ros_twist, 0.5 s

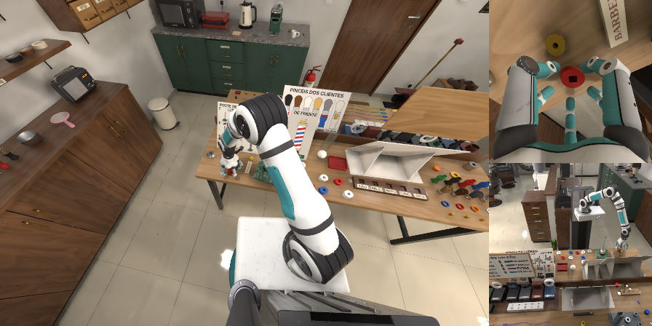R 512 291 41, 1 0 -100, -99 11 -1, 63, tips 0 -40 147, 38 -12 147, 23 32 147, -23 32 147, -37 -12 147. Base. Camera 12 191 888, 54 2 -84, 3 -100 0

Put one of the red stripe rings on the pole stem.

twist: {linear: {x: 0.003, y: 0.005, z: 0.004}, angular: {x: -0.02, y: 0.00, z: -0.72}}
gripper: {position: 0.068}
thumb: {thumb_x: 0.000, thumb_y: -0.004, thumb_z: 0.000}
index: {index_x: 0.002, index_y: 0.000, index_z: 0.000}
middle: {middle_x: 0.002, middle_y: 0.001, middle_z: 0.000}
ring: {ring_x: -0.002, ring_y: 0.004, ring_z: 0.000}
little: {little_x: -0.002, little_y: 0.000, little_z: 0.000}
cmd_vel: {linear: {x: 0.000, y: 0.000}, angular: {z: 0.000}}
